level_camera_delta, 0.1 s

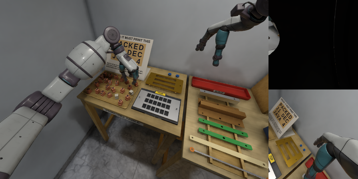R 343 234 459, 0 100 0, -5 0 100, 119, tips 21 -14 152, 30 130 154, 6 130 155. L -29 415 480, 0 100 0, -87 0 49, 19, tips 21 -31 153, 23 -85 155, 9 -55 93. Base. Head -3 46. Camera 491, 0 72 70, 100 0 0

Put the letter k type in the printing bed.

Rt500500500 L500506500500501500499t500500500i500500500m500500500 B500500500
